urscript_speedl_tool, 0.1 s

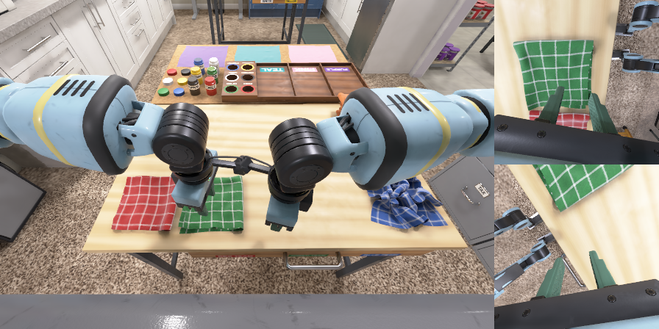R 67 409 172, 0 100 1, 26 0 96, 41. L -92 411 207, 0 100 0, -21 0 -98, 40. Base. Head 0 53. Camera 1273, 0 80 61, 100 0 0

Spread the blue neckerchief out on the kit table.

speedl(in_tool([-0.092, 0.023, -0.003, -0.01, -0.03, -0.70]), a=5) # right
rq_move(167) # right
speedl(in_tool([0.070, 0.044, -0.003, 0.01, 0.00, -0.58]), a=5) # left
rq_move(171) # left
set_base([0.000, 0.000, 0.00])
set_head([0.00, 0.00])
